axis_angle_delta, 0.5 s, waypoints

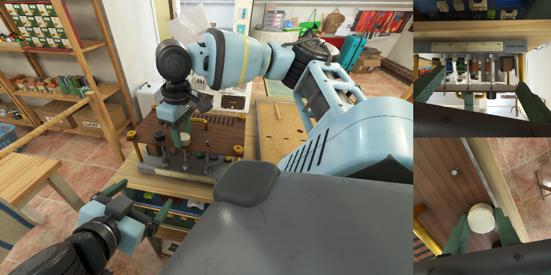R 433 -334 1005, -1 0 -100, -16 99 1, 38. L 411 -169 954, 33 -83 -45, 94 26 20, 110. Base. Head -55 40. Camera 164 -69 1318, 44 -63 -64, -82 -57 0

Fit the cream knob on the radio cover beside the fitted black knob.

right position: 0.1 -0.1 -0.1; gripper: 5.4
left position: 0.0 0.0 0.0
base: 0.0 0.0 0.0
head: 0.1 0.0
